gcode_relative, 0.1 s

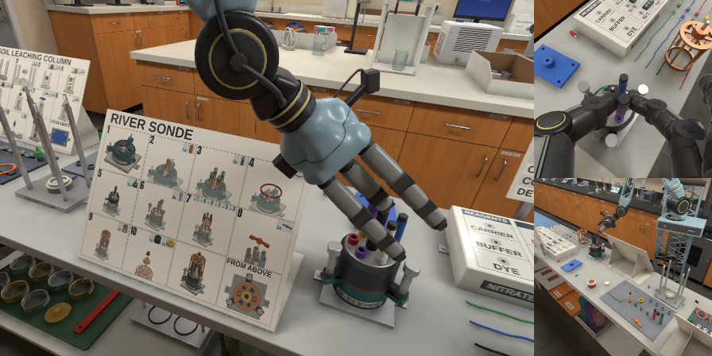R 400 -542 237, 21 -71 -68, -95 -31 3, 10, tips 0 -18 175, 30 94 176, 0 16 178, -30 93 177. Base. Camera 3 -413 480, 86 6 -51, 11 -99 6

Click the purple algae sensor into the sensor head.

G91 G1 X0.2 Y0.4 Z-2.6 A0.0 B0.0 C0.0 S0.0
M100 (ring) 0.0 1.6 -0.4
